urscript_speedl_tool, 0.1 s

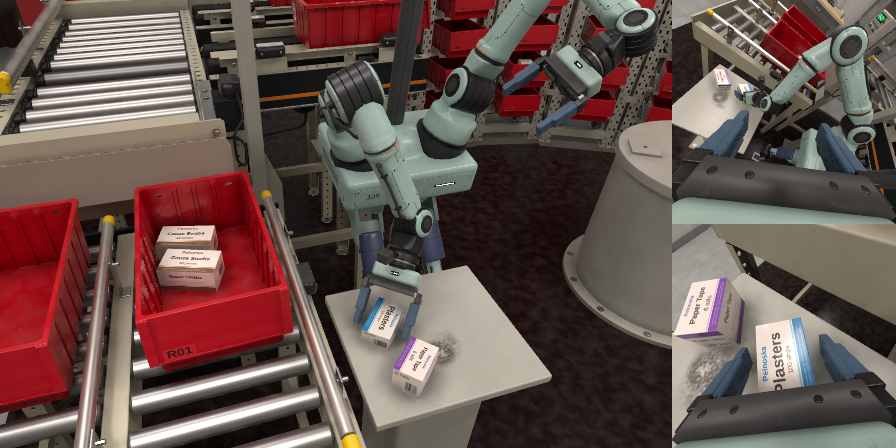R 97 764 668, -30 70 -65, -91 0 42, 94. L 356 371 855, -81 55 -19, -44 -37 82, 94. Camera 787, 0 60 80, 100 0 0

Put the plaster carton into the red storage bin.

speedl(in_tool([-0.004, -0.004, 0.001, 0.00, 0.00, 0.00]), a=5) # right
rq_move(0) # right
speedl(in_tool([0.000, 0.000, 0.000, 0.00, 0.00, 0.00]), a=5) # left
rq_move(0) # left
